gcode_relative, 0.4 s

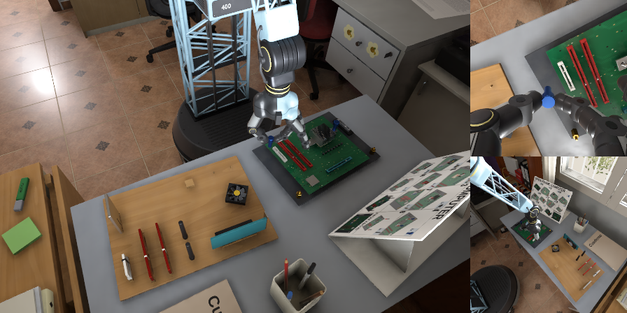R 652 -149 855, 0 0 -100, 41 91 0, 12, tips 0 -19 175, 30 95 176, 0 16 177, -30 96 176. Camera 1146 -508 1552, -55 27 -79, 45 89 -1

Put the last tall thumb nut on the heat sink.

G91 G1 X9.6 Y57.1 Z-0.3 A-0.1 B-0.1 C-5.5 S0.4
